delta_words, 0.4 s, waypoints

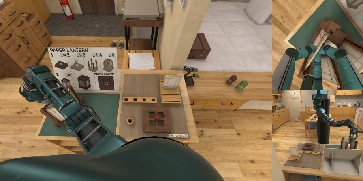R -472 612 346, -12 99 10, 96 9 26, 1, tips 0 -12 153, 7 4 151, -6 4 151. Base. Camera 786, 0 83 56, 100 0 0

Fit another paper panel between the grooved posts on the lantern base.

R down 1 open 24t500491500i512506502m488507502 B500500500
